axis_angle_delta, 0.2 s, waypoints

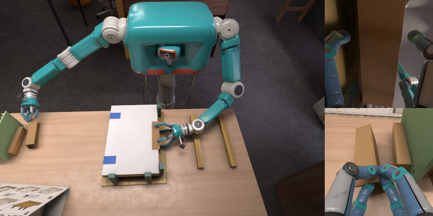R 289 -791 61, 92 5 -38, -23 -71 -66, 0, tips 0 -8 119, 3 0 122, 0 6 122, -9 0 123. L 421 -75 67, 14 -98 -15, 72 0 69, 106, tips 0 60 123, 59 0 123, 0 -60 123, -60 0 123. Base. Camera 854 -97 955, -57 5 -82, 6 100 2

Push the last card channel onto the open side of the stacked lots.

right position: 0.1 2.0 2.0; rotation: -0.05 -0.97 0.24 6.2; gripper: 0.0; thumb: -0.1 1.9 -1.4; index: -3.4 0.0 -3.7; middle: 0.0 -3.8 -3.8; ring: 4.0 0.1 -4.1
left position: 0.2 3.0 1.0; rotation: 0.43 0.89 -0.12 0.4; gripper: 10.7; thumb: 0.0 0.0 0.0; index: 0.1 0.0 0.0; middle: 0.0 -0.1 0.0; ring: 0.0 0.0 0.0
base: 0.0 0.0 0.0
